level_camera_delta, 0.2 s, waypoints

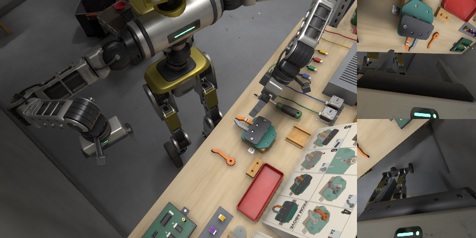R -276 621 264, 0 100 0, -86 0 -51, 110. L 170 726 446, -47 85 -23, -43 -45 -78, 110. Base. Camera 881, -13 86 49, 99 15 0

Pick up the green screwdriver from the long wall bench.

R499501500 L592546560516511449500 B499500500
